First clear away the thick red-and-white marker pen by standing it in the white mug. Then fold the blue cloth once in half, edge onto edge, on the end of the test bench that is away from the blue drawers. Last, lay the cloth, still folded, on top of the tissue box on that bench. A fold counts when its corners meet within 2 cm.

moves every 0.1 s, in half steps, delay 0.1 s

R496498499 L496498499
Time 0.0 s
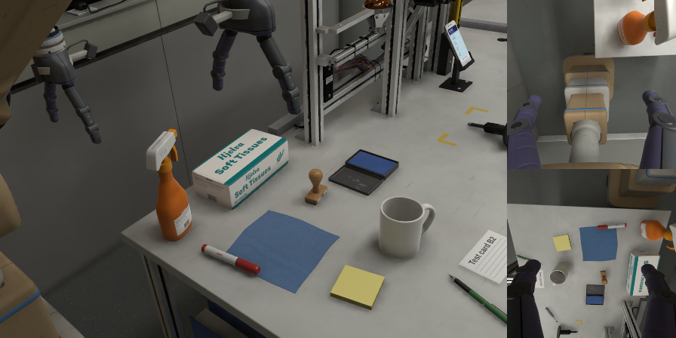C534 R490581416500600500425500566126t500426646i500574647e458511372 L402609457500600500575500434126t500575646i500426647e359528488

R497496497
R500494492502504499500
R505492480502510501500
R511492466504516501500
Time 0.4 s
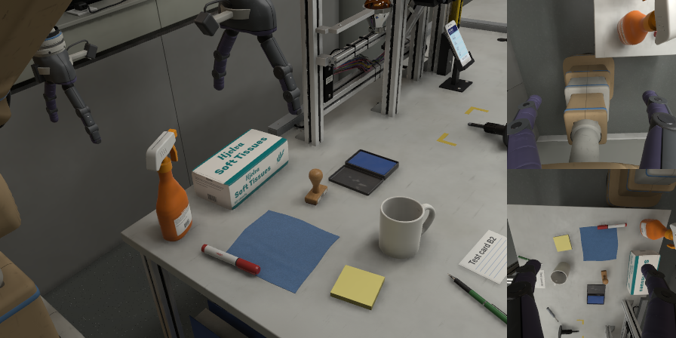C534 R491581415500600501427499568126t500426646i500574647e458511371 L402610457500600500575500434126t500575646i500426647e359528488

R516490454507520502500e497498466
R519490441509526504500e493496454
R519492428510532507500e495502445
R516496418513536511500e499510436
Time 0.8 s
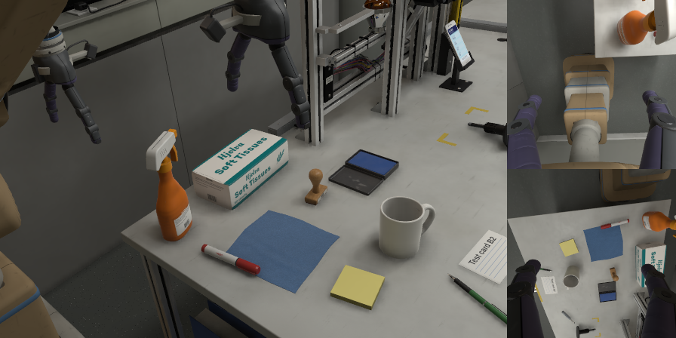C534 R495579404498600507438493579126t500426646i500574647e457510363 L402609457500600500575500434126t500575646i500426647e359528488

R512504411516540514500e496516426
R507516409519542517500e494524421
R500528411523544523500e496536418
R489542416525544528500e497548416
